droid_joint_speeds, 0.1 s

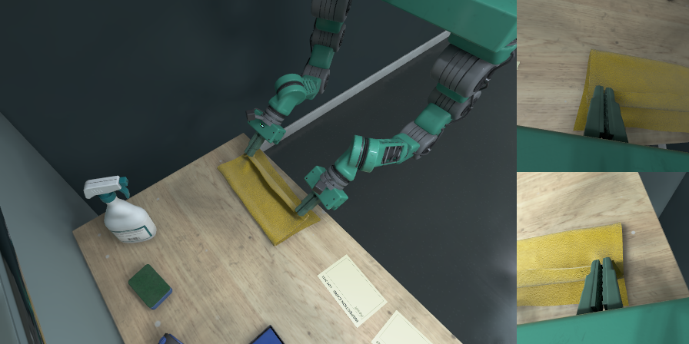R joints -27 -20 46 99 130 103 170, 502 -60 928, 69 1 -72, 1 -100 0, 4. L joints -2 -30 55 99 157 96 143, 520 194 928, 68 -13 -72, -19 -98 0, 3. Torso joints 215. Camera 848 433 1684, -36 -45 -82, -78 62 0

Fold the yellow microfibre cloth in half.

[-0.02, -0.08, -0.08, 0.06, 0.04, -0.12, 0.10, 0.94, 0.00, -0.14, -0.10, 0.12, 0.06, -0.15, 0.06, 0.95, 0.000]
